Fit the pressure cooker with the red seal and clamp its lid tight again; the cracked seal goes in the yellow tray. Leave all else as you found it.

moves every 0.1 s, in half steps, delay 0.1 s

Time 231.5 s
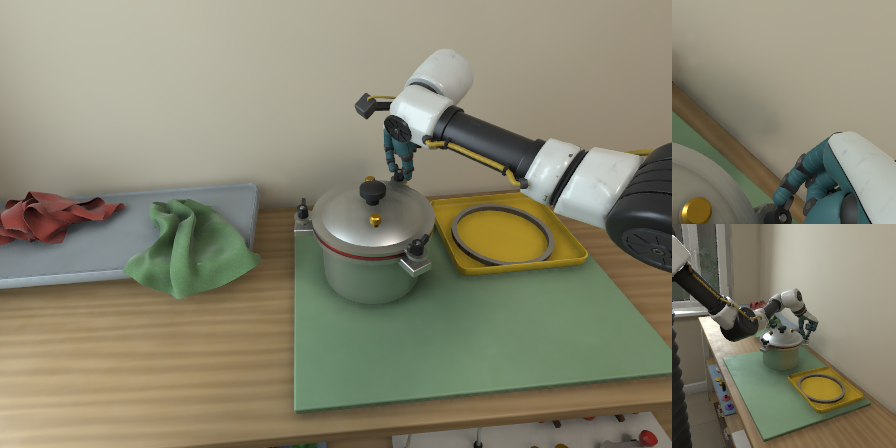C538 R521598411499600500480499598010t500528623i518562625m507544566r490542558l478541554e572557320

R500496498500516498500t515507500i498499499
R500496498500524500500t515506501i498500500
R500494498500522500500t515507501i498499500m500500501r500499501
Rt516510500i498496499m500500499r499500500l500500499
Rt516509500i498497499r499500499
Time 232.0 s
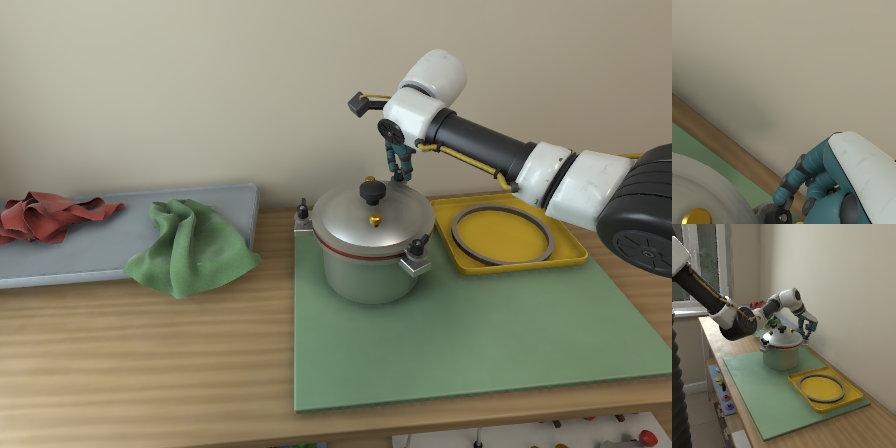C538 R521598411500600500489500599009t499529623i518562625m507544567r490542559l478541554e569558320

Rt516507500i498499499
Rt517505501i498501500m500500501l501500500
R502496498500510500500t516504501i497502500m500500502r500500502l501499501
R502496498500522500500t516505501i498501500m500500503l501499502
R502496498500526500500t516506501i498500500
hold
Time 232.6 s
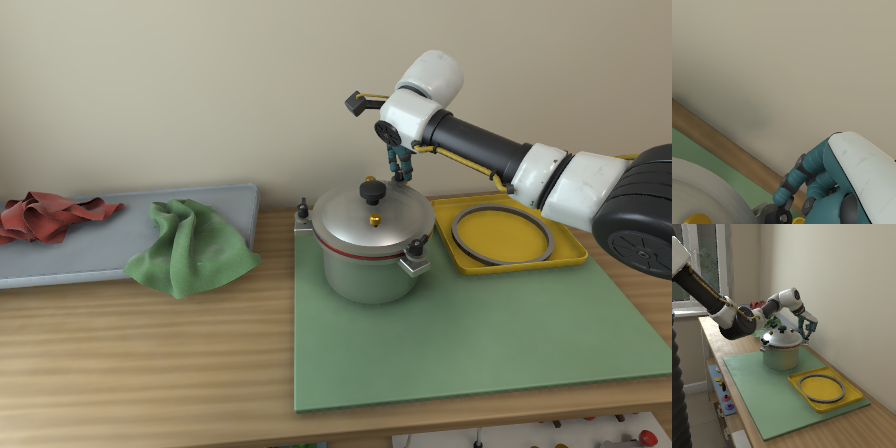C538 R521598411499600500499500600009t498528622i518562625m507544569r490542561l479540555e567558319

Rt517507501i498500500m500500499
R500496498t518506501r500500499l500500499
Ri498501500
R500496498500506498500t518505501i498502500r500499500l501500500
R500496498500516498500m500500501l500500501
R500496498498526500500m500500502r500500502
R500494498500524500500t518507501i498500500m500500501r500500501
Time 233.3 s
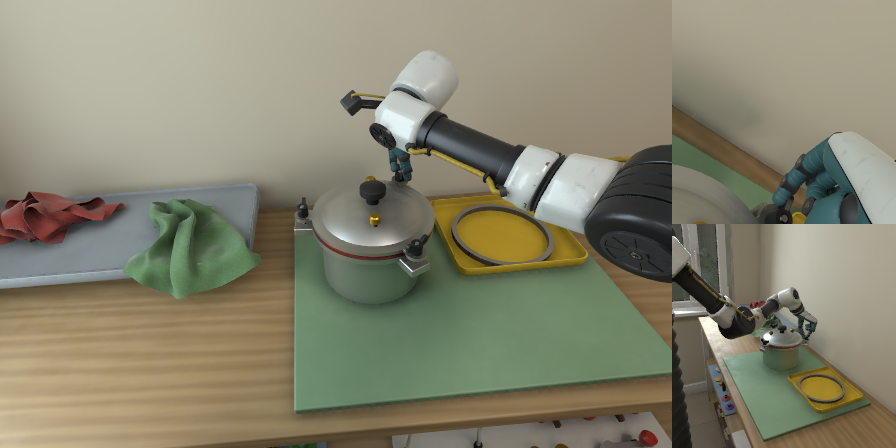C538 R521598411500600501503499600009t498528622i518561624m507544568r490541560l479540555e565558319

Rt518509500i498498499m500500499r500501499l501500499
Rt518510500i498497499m500500497r500501497l501501498
Rt518509501
Rm500500497r500501497l500501498
hold
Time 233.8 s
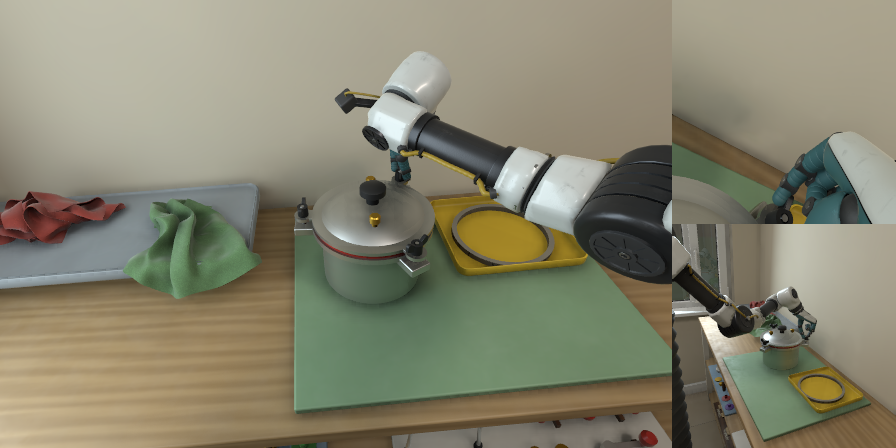C538 R521598411500600501509499600009t497529622i518561624m507544566r490542558l479541553e564558319

Rt518508501i498498499m500501498
Rt518507501i498499500
R500494500t518506501i498500500m500500501r500500501
Rt518505501i498501500m500499502r500499502l500499501
Rt518504502i497502500m500499503l500499502
R500494498t518504502i497503500m500499503r500499503l501499503
Rm500500503
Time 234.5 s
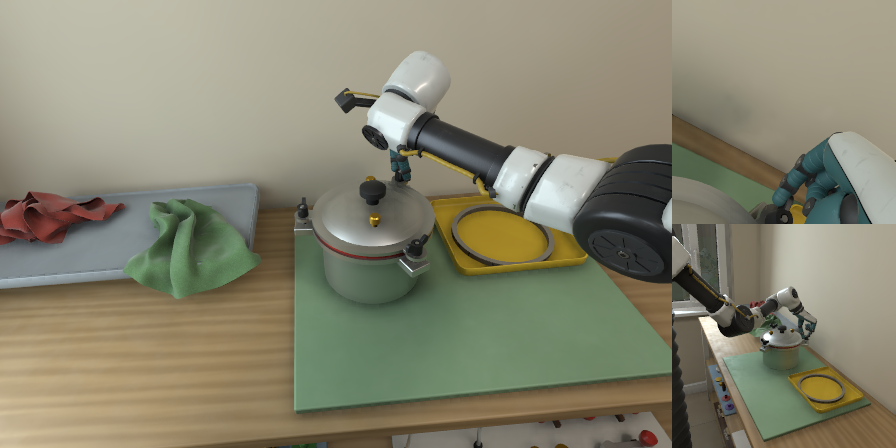C538 R521598411500600500509500600009t497528622i518561624m507544567r490541560l478540554e564557319

R500494498500510500500
R500494498500522500500m500500502r500500501l500500501
R500494498500524500500t518506501i498501500
R500494498500518500500
Rt519507501i498499500m500500499r500500499l500500499
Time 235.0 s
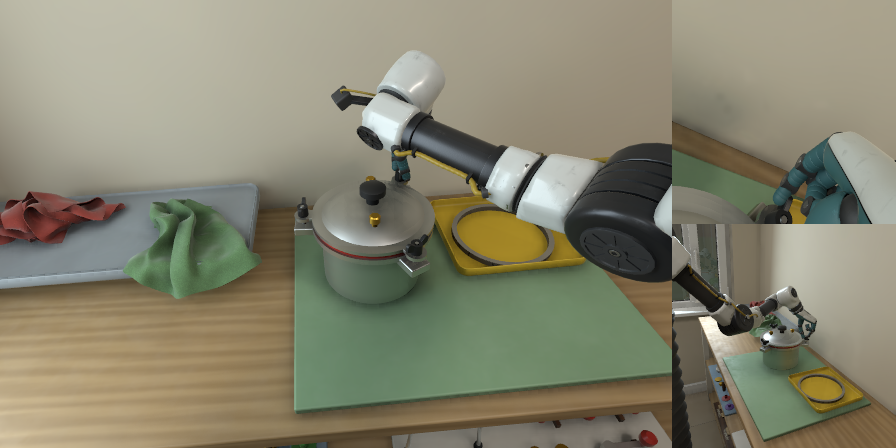C538 R521598412500600501518499598010t496528622i518562624m507543570r490541562l479540556e561557319

Rt519509501i498498500m500500498r500500498
R499496496498506500500m500500497r500501497l500501498
hold
Rt518507501i498499499m500501498
R498494498500502500500t519505502i498501500m500501500r500500501
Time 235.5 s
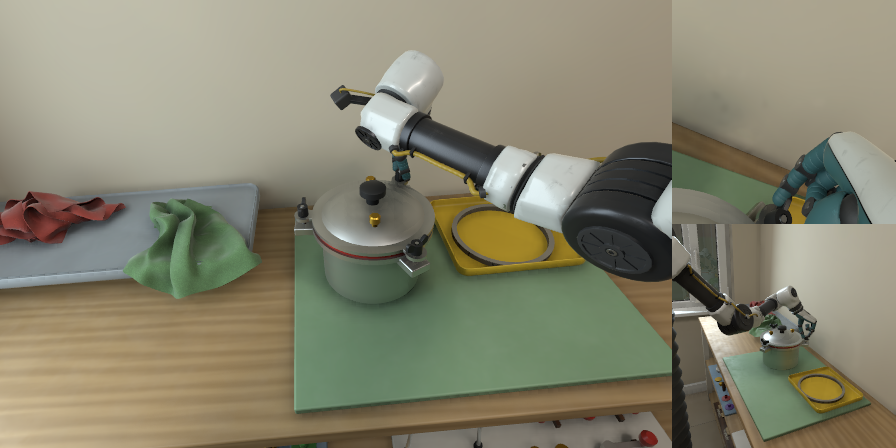C538 R521598411500600500519500598009t497529622i518561625m507544567r490542559l478541554e561557319

R498494498500490500500i498502500m500500502r500499502l501499501
R498494498500474500500t519504502m500499503r500499503l501499502
R498494498500464500500i498502500m500499503l500499503
R496496499500460500500t516504501i498502500m500500503r500499502
R496496499502460500500t514504501
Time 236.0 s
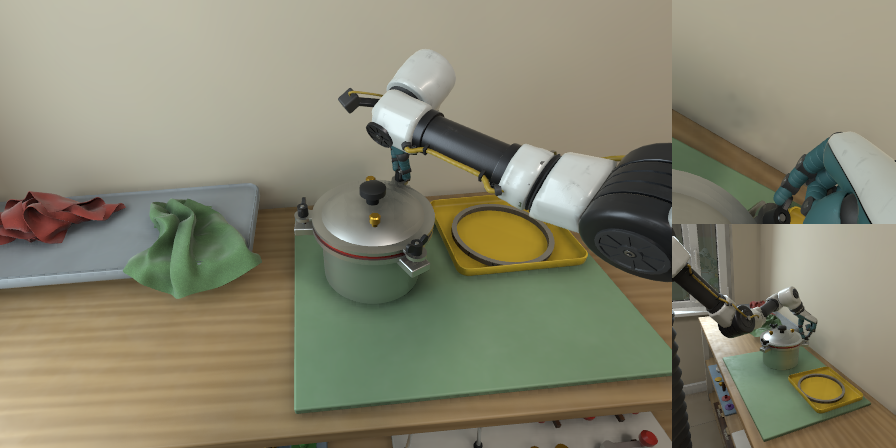C538 R522598411500600500498500600010t502527623i516563625m507543570r490541562l478540557e567557320

R496496499502460500500t513503501m500500502r500500502l500500501
R497496497500460500500t511506500i499499500r500500501
R497494497500458500500t509508499i500497499m500500499r500500499l501500499
R497496497500458502500m500500497r500500497l501501498
R497496497502458502500t507508499
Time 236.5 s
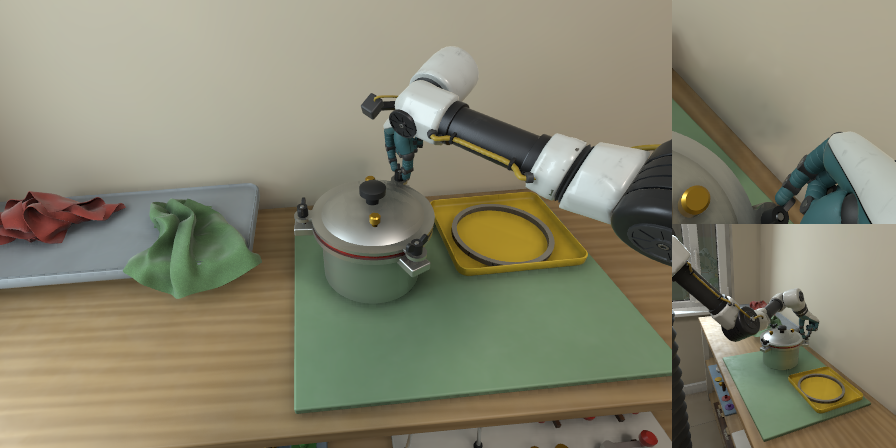C538 R522598411501600500466500594010t510528624i516562624m507543570r490540562l479540556e575556321

R495494497500458502500i500498500m500500497r500501498l500501498
R495494497500458500500t505510498i500497499m500500497r500501498l500500498
R497490497500460500500t504510498m500500497r500501497l500500498
R497482497502466500500t503508499i500498500m500501498l500500498
R498460498502478502500t503506499i500500501
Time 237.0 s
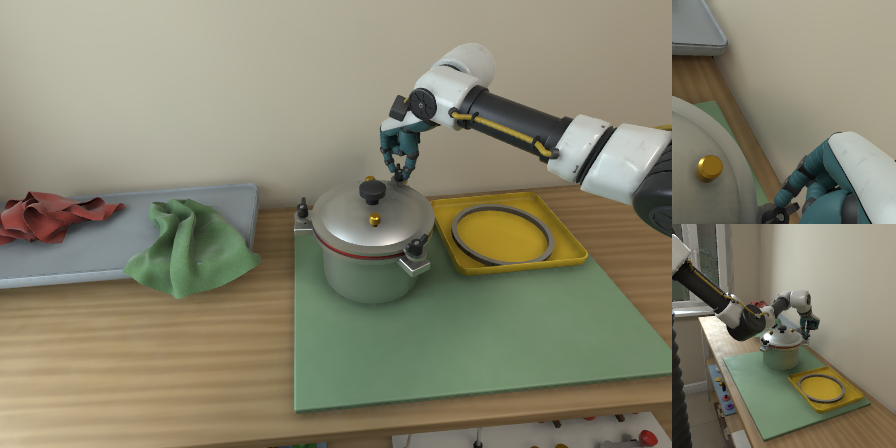C538 R522597411501600500439500579006t513530624i516560624m507544566r490542558l479541553e580553324

R499440496500492502500t502504499l500501500
R508434490500510500500t501501500i500500499m500500501r500500501l500500501
R519444482500526500500t499489501i500508500m500500502r500500502l500499502
R530454478500536500500t500477501i499521501r500500504l500498503
R532456478500540500500t501468500i499533501m500500502l500498503
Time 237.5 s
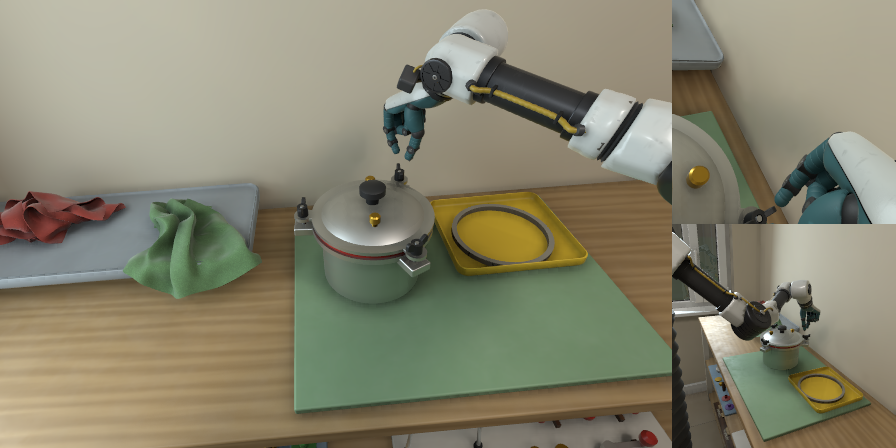C538 R525584408500600501449499586025t514519625i515574625m507544567r490541561l478539555e588550326

R532460478500542500500i499525501m499500506r500500503l501499503
R530460478500542500500
R532462476500542500500m500499505r500500502l501500502
R532460475498542500500r500500502l500500502
R535458473498542500500m500500501
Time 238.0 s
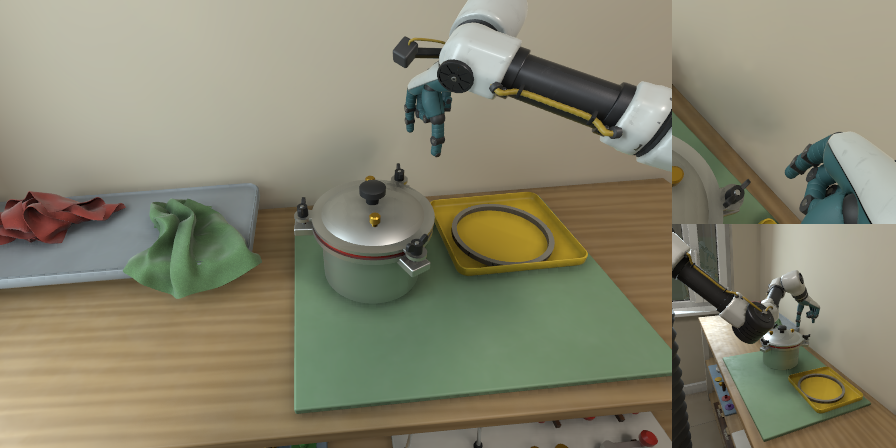C538 R532577404500600501478499597054t515499624i514594626m506543574r490542564l479539558e596547326

R535460473498542500500r500499501
R534458475500542498500r500499501
R532458476500542498500
R529458480500540500500
R524464483498536500500
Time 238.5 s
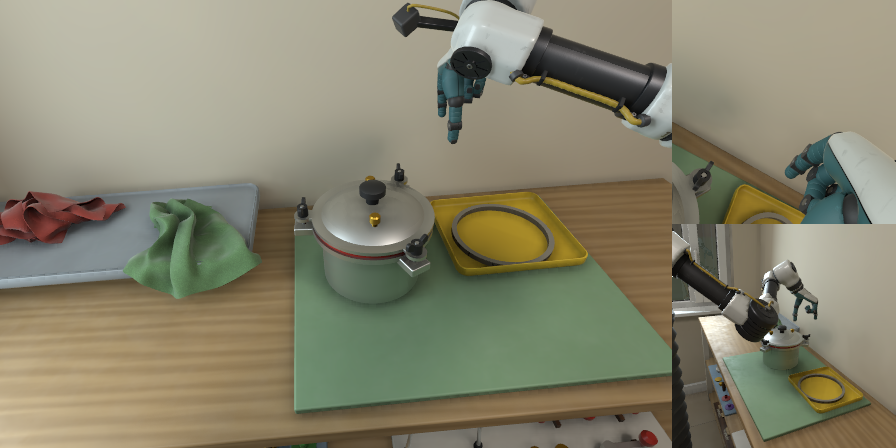C538 R540567398499600501514499599054t515499624i514594626m506544574r490541566l479539559e600544327

R515476489498522500500
hold
R500494498500502498500
R498496498
hold
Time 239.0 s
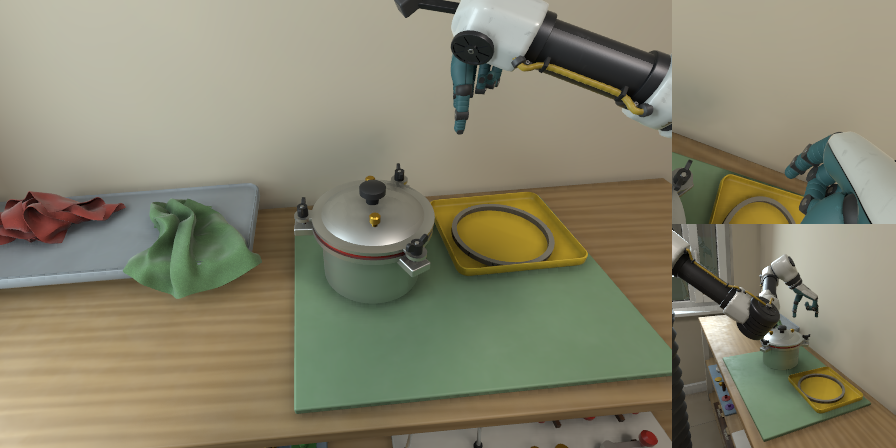C538 R542565397500600501522499598054t515499624i514594626m506544574r490541566l479539559e599544328

hold
hold
hold
hold
hold
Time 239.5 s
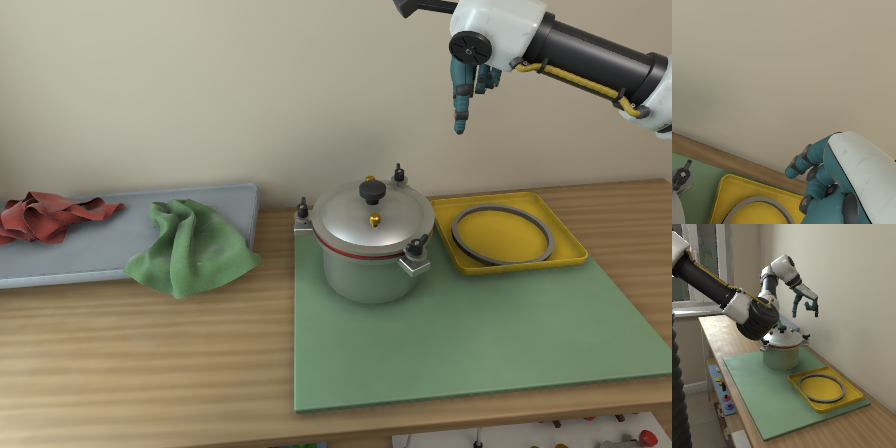C538 R542565397500600500522499598054t515499624i514594626m506544574r490541566l479539559e598544327

hold
hold
hold
hold
hold
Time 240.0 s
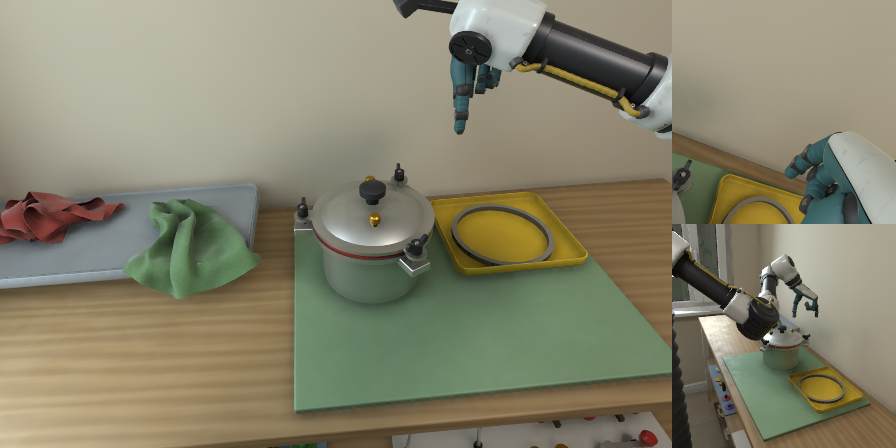C538 R542565397500600500522499598054t515499624i514594626m506544574r490541566l479539559e598544327

done
